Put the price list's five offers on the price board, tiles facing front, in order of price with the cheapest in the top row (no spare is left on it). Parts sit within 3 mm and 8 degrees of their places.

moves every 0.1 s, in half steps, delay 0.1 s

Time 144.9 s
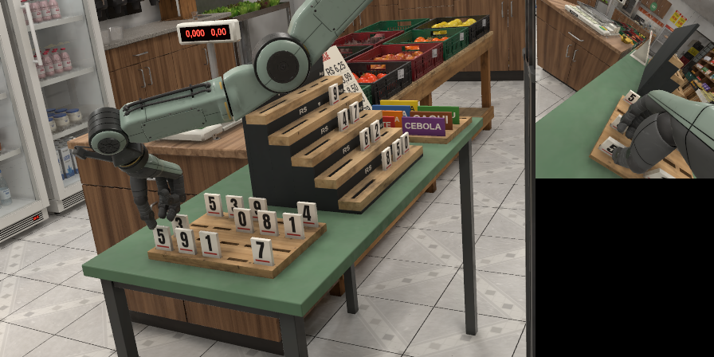C518 R424626593494600505553499585028t519533649i531580650m508580650r487549579e497549567

hold
hold
R500504500
R500508500
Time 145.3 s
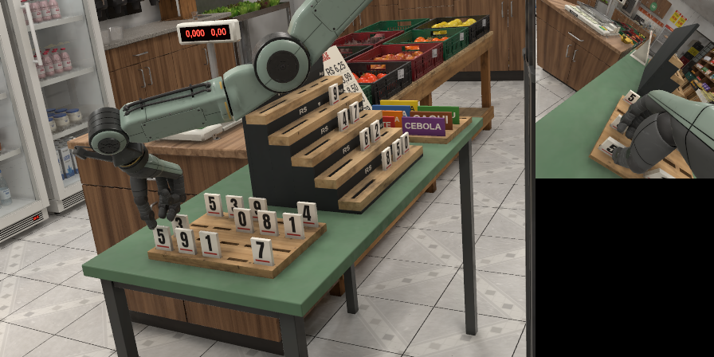C518 R424626593494600505553499585028t519533649i531580650m508580650r487549579e497548567

R502512500
R502516500
R500518500
R500518500502500500500
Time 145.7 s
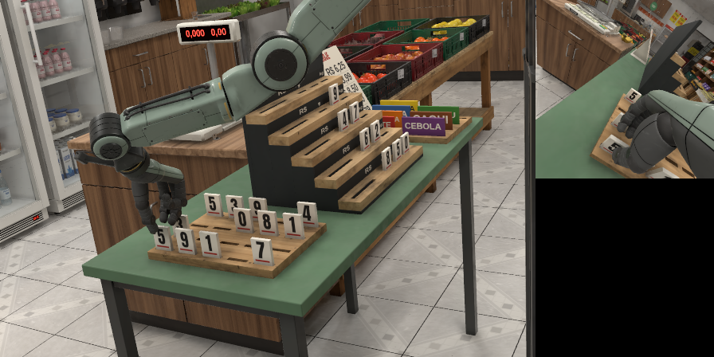C518 R424630593495600505553499585028t519533649i531580650m508580650r487549579e496547567

R500514500
R500510500
hold
hold
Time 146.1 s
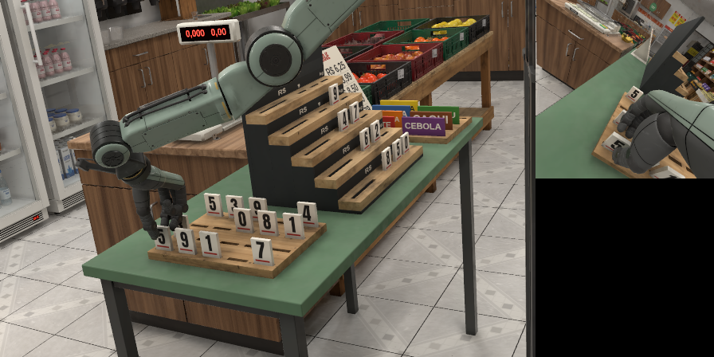C518 R424632593495600506552498585028t519533649i531580650m508580650r487549579e494545566

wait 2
Rt500505500i500498500m500496500
Rt500506500i500496500m500495500
Rt500506500m500495500
Rt500505500i500496500m500495500
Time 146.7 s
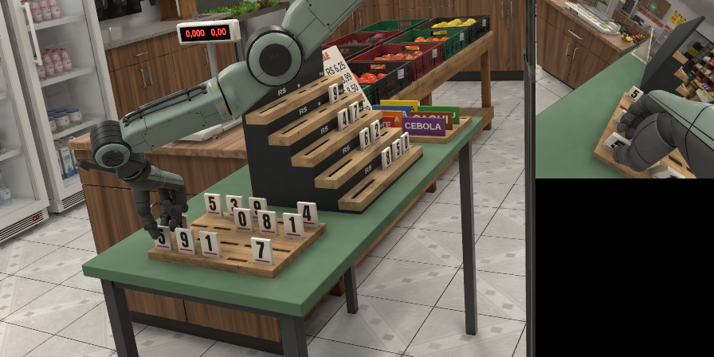C518 R424632593495600506553498585020t519537649i531577650m508576650r487549579e494545566

Rt500504500i500496500m500495500
Rt500505500i500496500m500495500
Rt500505500i500496500m500494500
Rt500505500i500496500m500494500
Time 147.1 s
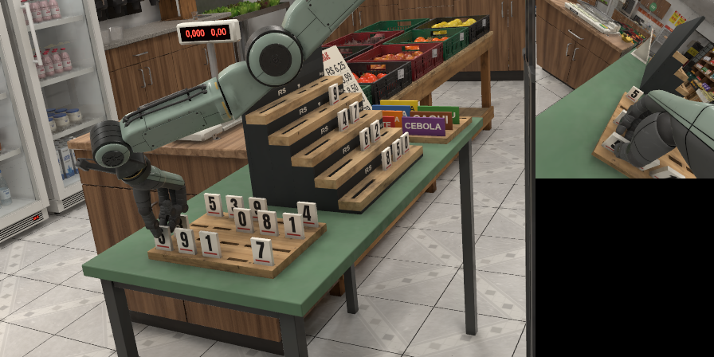C518 R424632593495600506553498585009t520543649i531572650m508570650r487549579e494545566

Rt500500499i500496501m500497500
Rt500500499i500495500m500500499
Ri499494500
Ri499498499m500498499
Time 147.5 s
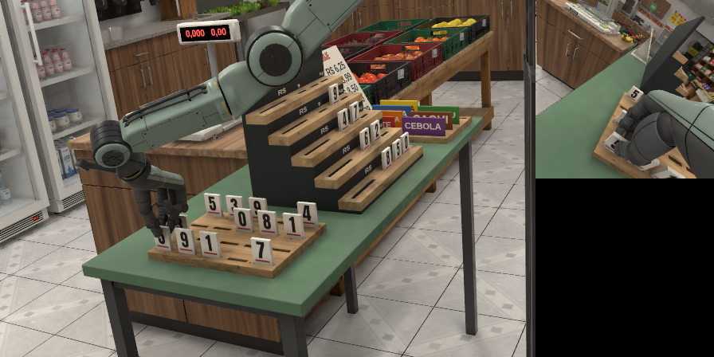C518 R424632593495600506553498585006t519542649i531567650m508568650r487549579e494545566

Rt501507498i499498499m500495498r500500499
Rt501512496i499497498m499493497r500500496
Rt502515496i499495498m499493497
Rt501513496i499494498r500500496
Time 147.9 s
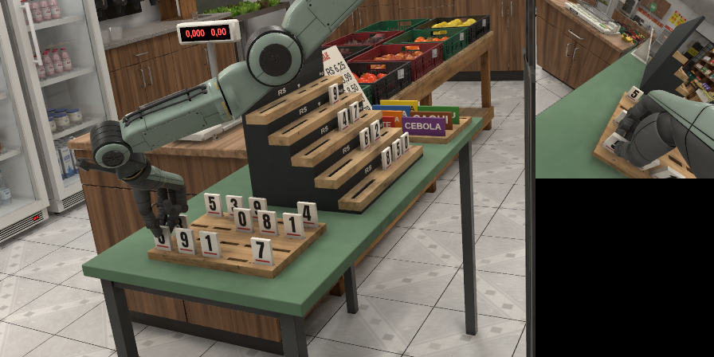C518 R424632593495600506553498585004t519544648i531567650m508566650r487549577e494545566

Rr500500497
R500498500r500500497
R500492500r500501497
R500486500
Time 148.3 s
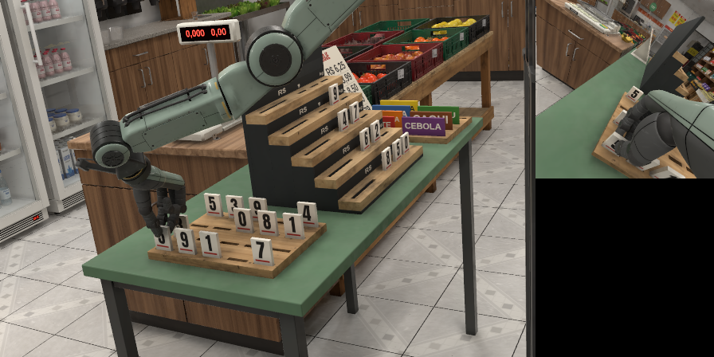C518 R424632593495600506553498585003t519544648i531567650m508566650r487549573e495546566

R500482500r500501497
R502478502500498500500
R502474504500496502500r500501497
R507468509500494500500
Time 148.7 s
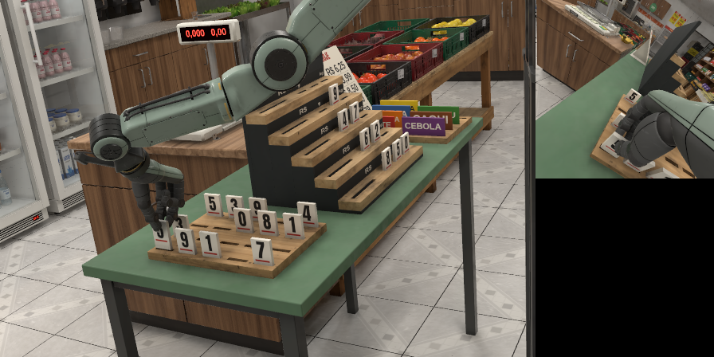C518 R424627593494600506552498586003t519544648i531567650m508566650r487550569e499550567

R514460515500492500500
R520458522500490500500
R529458529500488500500
R536456537500486500500
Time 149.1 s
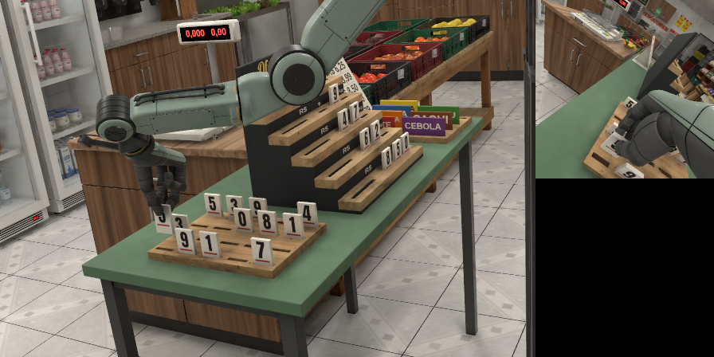C518 R428618597493600505546499589003t519544648i531567650m508566650r487551568e508559569

R542456542500484500500
R547454545500482500500
R554454553502482498500
R558456556502482498500
